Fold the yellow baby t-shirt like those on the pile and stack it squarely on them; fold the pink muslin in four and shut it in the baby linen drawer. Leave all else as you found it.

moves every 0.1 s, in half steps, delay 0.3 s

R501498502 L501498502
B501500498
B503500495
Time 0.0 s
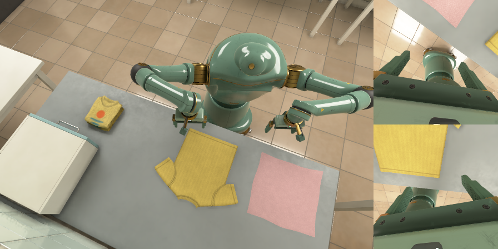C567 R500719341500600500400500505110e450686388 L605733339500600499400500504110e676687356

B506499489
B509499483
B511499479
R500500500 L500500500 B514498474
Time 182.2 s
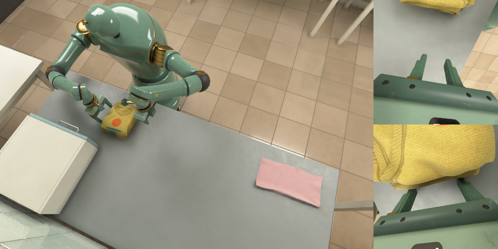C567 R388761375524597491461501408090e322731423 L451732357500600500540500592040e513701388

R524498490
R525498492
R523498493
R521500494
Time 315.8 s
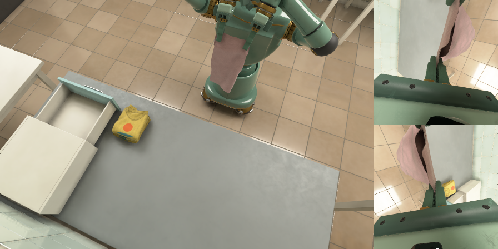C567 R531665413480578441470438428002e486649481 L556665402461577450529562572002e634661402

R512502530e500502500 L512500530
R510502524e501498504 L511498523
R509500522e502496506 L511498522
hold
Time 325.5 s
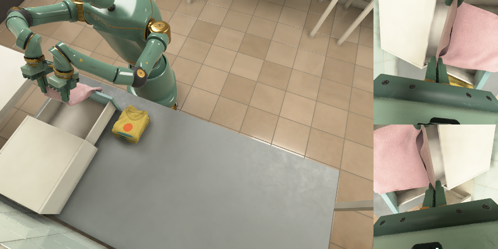C567 R339700374484587453467450420002e308674456 L364700364465585461533550580002e442697391

R492520480 L492520480
R493518483 L493518483
R495514487 L495514487
R497506493 L497506493
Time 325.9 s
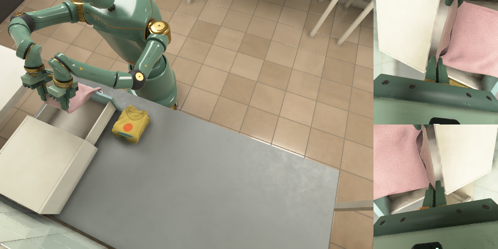C567 R336705369484587453467450420002e309676454 L362705359465585461533550580002e440700391

hold
hold
hold
hold
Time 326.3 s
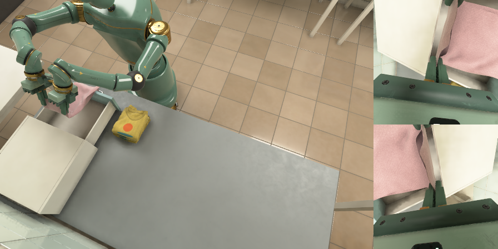C567 R335708366484586452467450420002e310679453 L361708355465585461533550580002e439702391

hold
hold
hold
hold
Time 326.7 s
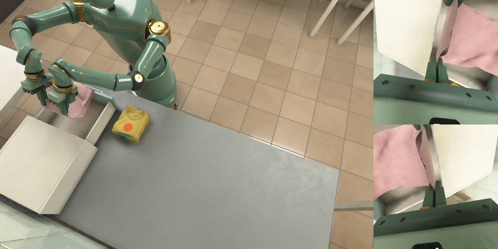C567 R335708366484586452467450420002e310679453 L360708355465585461533550580002e439702391

hold
hold
hold
hold
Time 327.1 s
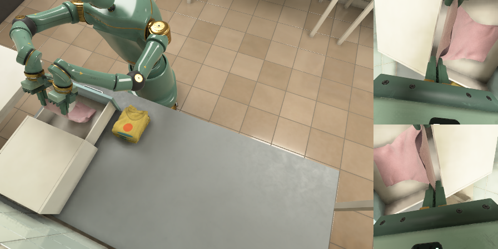C567 R335708366484586452467450420002e310679453 L360708355465585461533550580002e439702391

hold
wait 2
R499502496 L499502496
R497504493 L496504491
R495506487 L495506487
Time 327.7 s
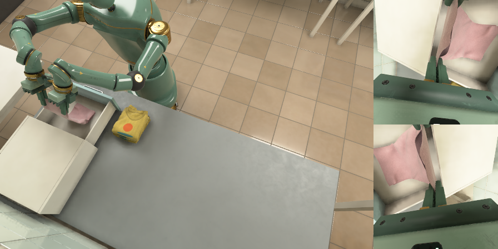C567 R335708366484586452467450420002e310679453 L360708355465585461533550580002e439702391

R494506485 L494506485
R493508483 L493506483
R493508481 L493508481
R492510480 L493512481
